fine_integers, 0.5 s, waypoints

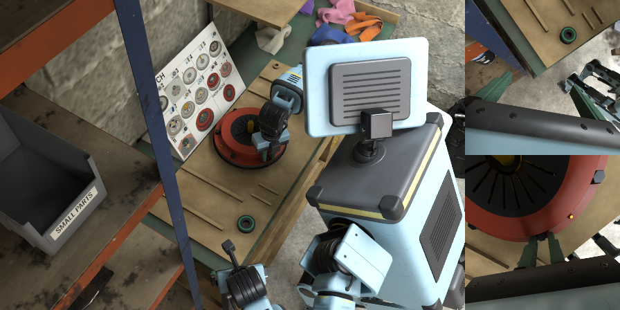R 429 -16 72, 0 0 -100, -59 -81 0, 21. L 289 398 154, 33 -35 -88, -72 -70 0, 110. Base. Camera 89 724 1237, 31 -48 -82, -84 -55 0
42923,-1648,7231,-29858,9665,-36,2062,28862,39832,15419,26411,-11186,6717,11000,0,0,0

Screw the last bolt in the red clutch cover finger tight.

42712,-1977,7207,-31373,39,-8,2062,28853,39827,15422,26379,-11361,6633,11000,-16,35,2
